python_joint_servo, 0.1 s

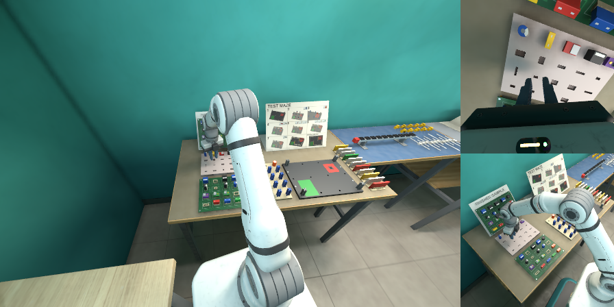R joints -3 37 91 0 52 -10, 645 33 872, -1 0 -100, 23 -97 0, 20. Torso joints 431. Camera 4 126 1470, 71 -21 -67, -29 -96 0
arm.servo_j([-0.056, 0.654, 1.587, 0.002, 0.905, -0.177])
arm.gripper.move(0.020)
torso.move(0.431)

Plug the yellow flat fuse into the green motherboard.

arm.servo_j([-0.038, 0.771, 1.368, 0.000, 0.999, 0.089])
